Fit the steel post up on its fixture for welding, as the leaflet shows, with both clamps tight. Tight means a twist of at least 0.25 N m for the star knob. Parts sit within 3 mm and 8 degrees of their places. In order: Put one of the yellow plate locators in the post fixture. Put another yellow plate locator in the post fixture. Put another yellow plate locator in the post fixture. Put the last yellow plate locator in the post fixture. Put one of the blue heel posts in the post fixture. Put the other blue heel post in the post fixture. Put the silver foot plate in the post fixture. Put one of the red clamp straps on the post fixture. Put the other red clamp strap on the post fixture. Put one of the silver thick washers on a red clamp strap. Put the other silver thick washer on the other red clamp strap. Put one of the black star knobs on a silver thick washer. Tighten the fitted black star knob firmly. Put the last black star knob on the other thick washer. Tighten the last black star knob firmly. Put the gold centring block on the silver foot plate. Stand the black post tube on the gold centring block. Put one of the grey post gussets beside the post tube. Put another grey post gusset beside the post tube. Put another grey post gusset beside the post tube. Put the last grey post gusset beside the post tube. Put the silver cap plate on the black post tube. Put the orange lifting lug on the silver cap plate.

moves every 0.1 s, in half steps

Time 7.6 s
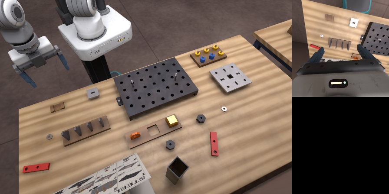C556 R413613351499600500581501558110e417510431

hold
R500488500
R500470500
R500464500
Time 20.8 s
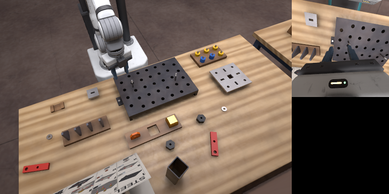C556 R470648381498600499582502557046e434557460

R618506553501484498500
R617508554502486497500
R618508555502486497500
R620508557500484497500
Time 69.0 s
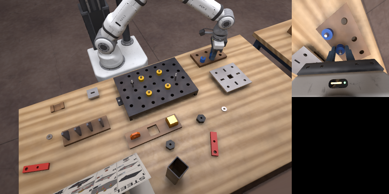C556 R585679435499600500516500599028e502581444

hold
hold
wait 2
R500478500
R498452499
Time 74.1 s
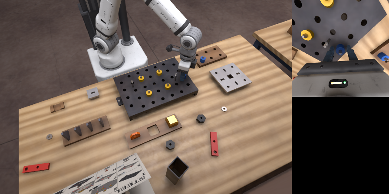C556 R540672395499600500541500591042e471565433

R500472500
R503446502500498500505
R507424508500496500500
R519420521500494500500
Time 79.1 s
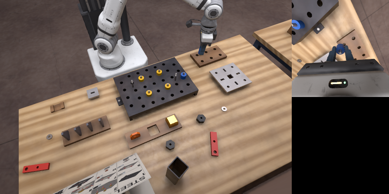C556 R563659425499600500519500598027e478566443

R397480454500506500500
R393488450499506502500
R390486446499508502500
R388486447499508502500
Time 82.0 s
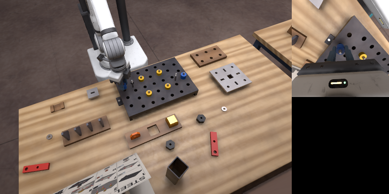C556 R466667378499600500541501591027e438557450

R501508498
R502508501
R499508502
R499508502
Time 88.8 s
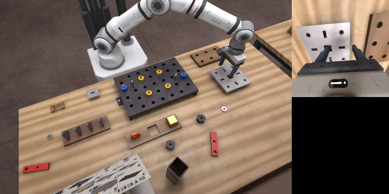C556 R596677407500600499465501594077e511593431

R497516500500502500500
R497516500
R498512499
R500506500
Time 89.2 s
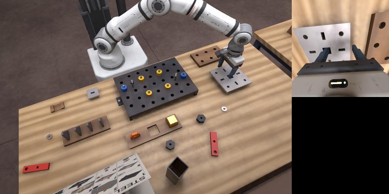C556 R596680407500600499465501594077e511593431

hold
hold
R500498500500500500460
R500498500500500500460
R500500500500500500460
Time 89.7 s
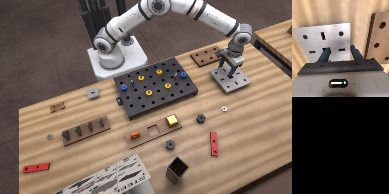C556 R596680407500600499465501594063e512593431

R500500500500500500460
R500500500500500500490
R500500500500500500490
R500500500500500500490
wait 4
R500478500
R497454500
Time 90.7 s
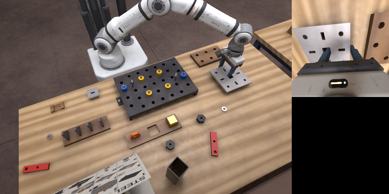C556 R596679407499600501465499594062e511593431

R493428500
R482412497
R462422494
R440440490
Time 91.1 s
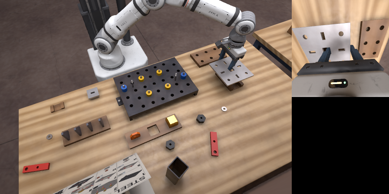C556 R590664406499600501465499594063e506587432

R420460490
R407472491
R400476491
R401474489
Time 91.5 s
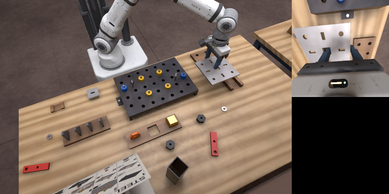C556 R570660405499600501465499594063e490574433

R402474487
R399476485
R399478485
R401478486
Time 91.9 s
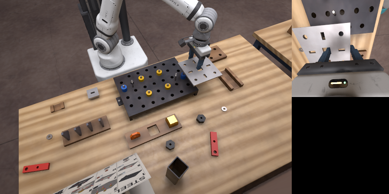C556 R549657402499600501465499594063e473565436

R398478487
R397478488
R400480491
R406482490
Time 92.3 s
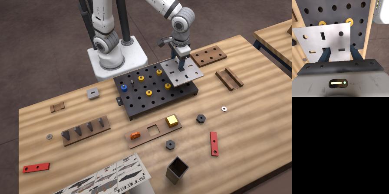C556 R527655400499600501465499594063e457559441

R406482490
R406482490
R403486490
R406496490
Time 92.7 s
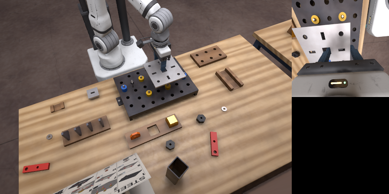C556 R506653398500600501465499594063e442557449

R426524492
R454548495
R481548496
R495528496
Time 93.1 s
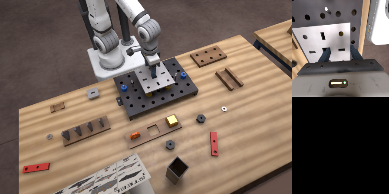C556 R497663397499600501465499594063e440557450

R500510497
R501502498
hold
R501494498
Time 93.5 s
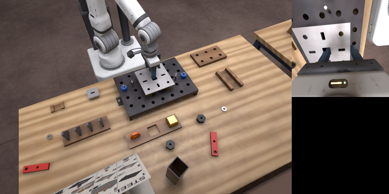C556 R497665397499600501465499594063e441557449

hold
hold
R500492500494500498500
hold
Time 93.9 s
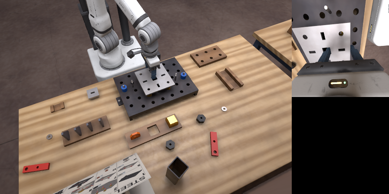C556 R498666397499600500465500594063e441557449

hold
hold
hold
R500492497495500496500
R500494497
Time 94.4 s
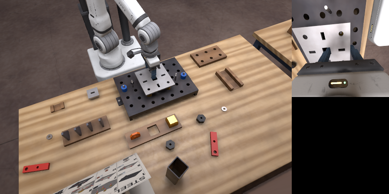C556 R498666397500600499465501594063e441557449

R498496499
R498500499496500499500
R501502498
R501502498
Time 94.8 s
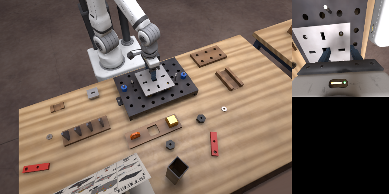C556 R498668396500600499465501594063e442557449

R500500500
R497500500
R500500500
R500502500
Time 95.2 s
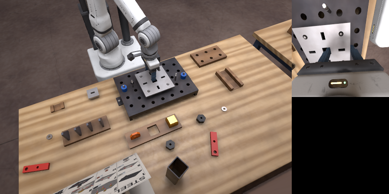C556 R498670396500600499465501594063e443557448

R500502500
R500500500
R500500500
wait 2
R500492500
hold
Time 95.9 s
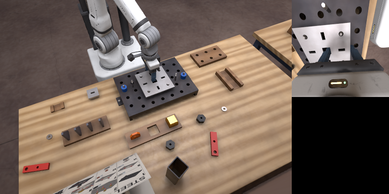C556 R497670397500600499465501594063e443557447

hold
hold
R500492500
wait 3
R500500500500500500514
R500500500500500500509
hold
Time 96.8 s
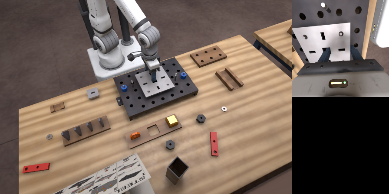C556 R498670397500600499465501594068e443557447

hold
R497496500
R498482499500502500500
R501464496500506500500
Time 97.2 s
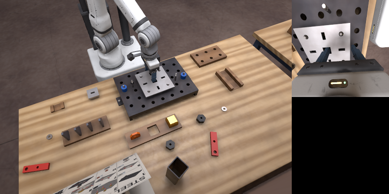C556 R497669396500600499466501594072e442557448

R507450490500514497500
R519444477500524497472
R539456451501534496500
R559474427502542494500
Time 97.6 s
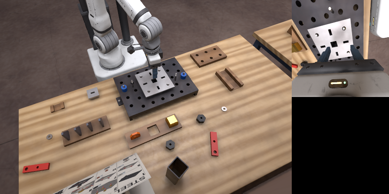C556 R502658391502600498482502598061e442557448

R573492412502552494500
R576504407500558493500
R575510406499562492500
R575508406497566490500
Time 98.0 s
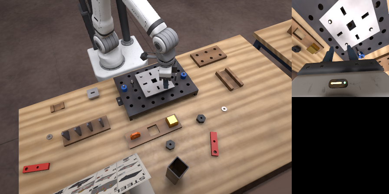C556 R518658372506600498524501597044e456561433

R577508406496568492500
R577510403494570491500
R578510401493570492500
R575506402493570492500
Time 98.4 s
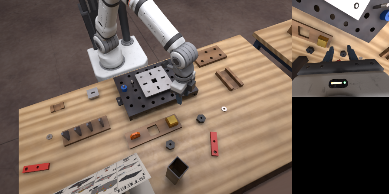C556 R535660351509599491569501573044e469569418

R575508402492568494500
R573508402490568493500
R573510402489566494500
R573510405491562496500
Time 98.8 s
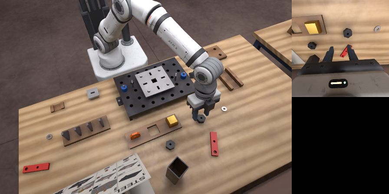C556 R551661329505598482595501530044e484582405

R570516410492554497500
R563524415493548500500
R546544437493540500500
R529566461494534498500
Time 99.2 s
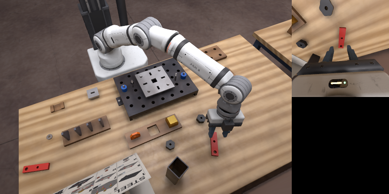C556 R564667311498597477600501494044e498606391

R513558482494522498500
R505540494497510500500
R502522501
R502514501
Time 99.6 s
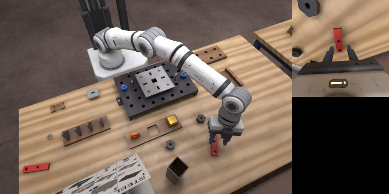C556 R566677309496597475599500483044e501613389

R502508501
R500504500
R500500500
R501500498
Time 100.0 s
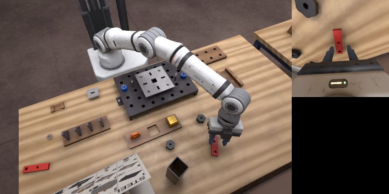C556 R566678309496597475599500484044e501613389

hold
hold
hold
R494514501498502499500
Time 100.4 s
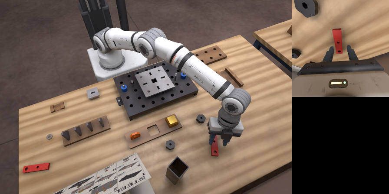C556 R566678308496597475599500484044e501614389

R490528503498504499500
R492528504
R496520502
R500510500
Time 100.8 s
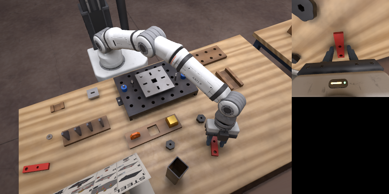C556 R565684309496597475598499482044e500612389

hold
R500500500
R499500502500500500460
R500500500500500500460
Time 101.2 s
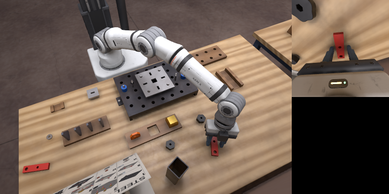C556 R565684309496597475598500482042e501612389

R500500500500500500460
hold
hold
hold
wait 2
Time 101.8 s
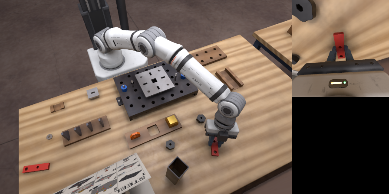C556 R565684309496597475598500482026e501612389

R499482502500496500500
R498462503500492500500
R496442509500484500500
R492434521500474500500
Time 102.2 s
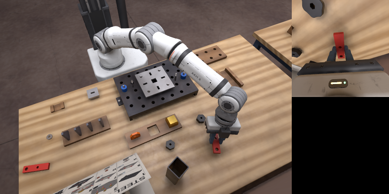C556 R564676310498597475600500491026e499609391

R483436547500460500500
R471442573500450500500
R465450591500440500500
R463456600502432501500
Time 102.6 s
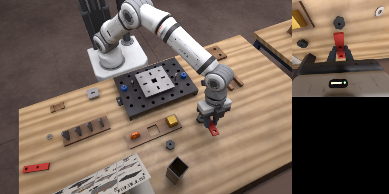C556 R558665327508597475595500531026e489588402

R462462601502428501500
R462464599502428501500
R465466594502428501500
R468468593502428501500
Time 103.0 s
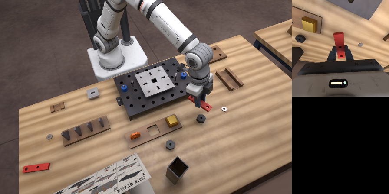C556 R550658348519597483566500575026e475572417

R466468597502426501500
R462466599502426501500
R459464602502428501500
R458464603502428501500
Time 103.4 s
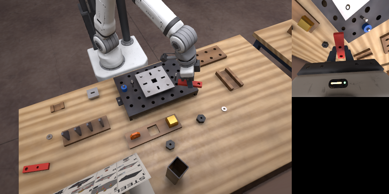C556 R541651370525597495517501598026e463563429

R456466607502430501500
R457476602502436501500
R465512581502446501500
R478544553502458501500
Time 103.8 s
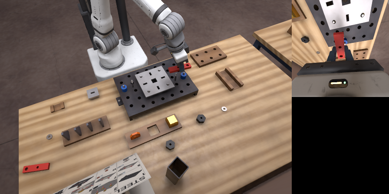C556 R532650389524597506473501596026e452559440

R491548526502474501500
R497534508
R499518502500498500500
R500510500
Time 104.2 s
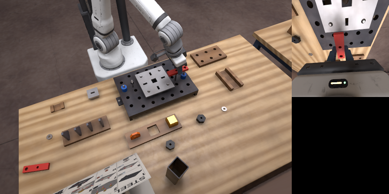C556 R531657391523597508466500594026e454559439

hold
R500500500
hold
R500500500
hold
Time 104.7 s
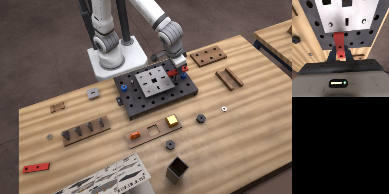C556 R531658391523597508466500594026e454559439

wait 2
R502500501
R500502503501498498500
R500504503
R499508502
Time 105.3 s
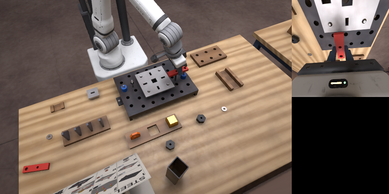C556 R531659392524597509465500594026e455559438

R500510500
R500510500
R500508500
R499508502
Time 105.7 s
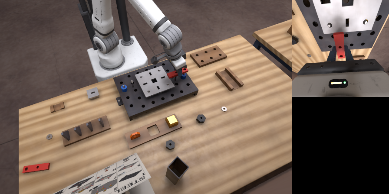C556 R531661392524597509465500594026e455560438

R500510500
R500510500
R500508500
R500508500
